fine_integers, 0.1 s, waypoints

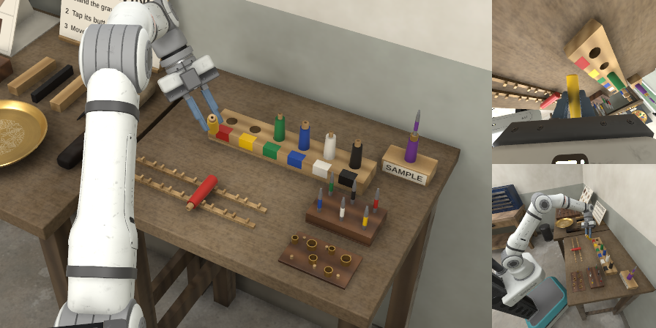R 593 -199 87, -48 -40 -78, 31 -91 28, 20. Base. Camera -566 -135 1039, 73 -8 -68, -12 -99 -1
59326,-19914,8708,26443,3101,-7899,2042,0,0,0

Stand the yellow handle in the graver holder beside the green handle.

61900,-26943,9143,22091,8388,-13036,1231,-113,-7,4
